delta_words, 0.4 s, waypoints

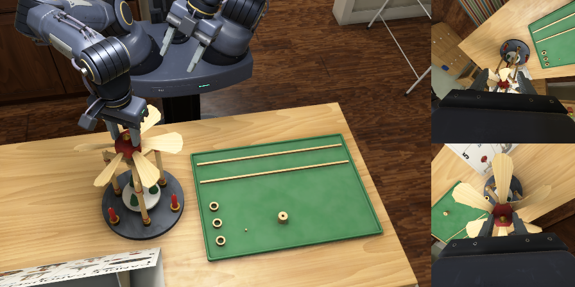R -191 782 598, 1 100 0, -93 1 35, 40. L -82 718 777, -42 87 -26, 85 26 -46, 64. Base. Camera 1082, 0 80 60, 100 -1 0

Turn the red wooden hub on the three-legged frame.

R left 10 up 56 away 9 tipaway 0 L right 0 tipaway 0
